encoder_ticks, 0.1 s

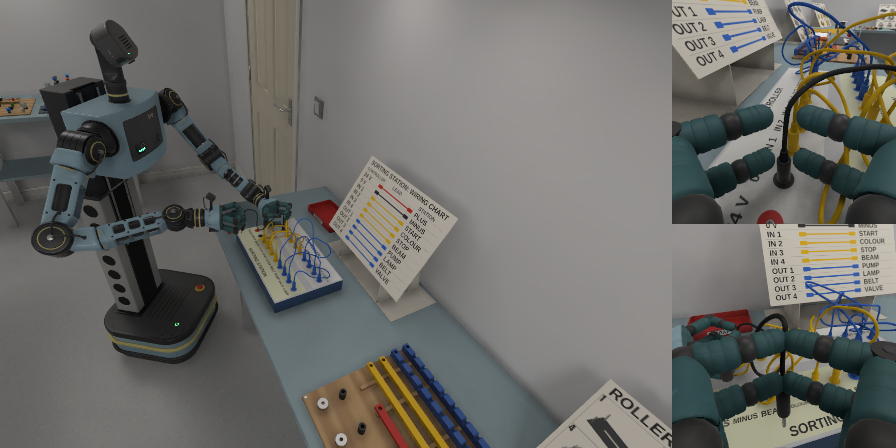R joints -3 51 -22 124 -20 -18 154, 543 -182 180, 92 38 -7, 38 -92 0, 0, tips 19 -5 109, 19 7 109, -19 5 110, -19 -7 109. L joints 30 9 -47 72 -13 -4 130, 641 -62 102, 79 -61 -7, -61 -79 0, 14, tips 19 15 109, 19 -15 109, -19 -14 109, -19 15 109. Torso joints 689. Base. Camera 900 -1105 862, -5 81 -58, 99 13 9
2019,2624,1796,3454,1825,1838,3800,0,19,-5,109,19,7,109,-19,5,110,-19,-7,109,2391,2148,1515,2872,1902,2008,3529,14,19,15,109,19,-15,109,-19,-14,109,-19,15,109,689,0,0,2048

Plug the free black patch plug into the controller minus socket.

2019,2624,1795,3454,1825,1838,3800,0,19,2,103,19,-4,101,-19,-5,101,-19,3,101,2392,2148,1515,2871,1902,2008,3529,16,19,18,109,19,-18,109,-19,-18,109,-19,22,109,689,0,0,2048
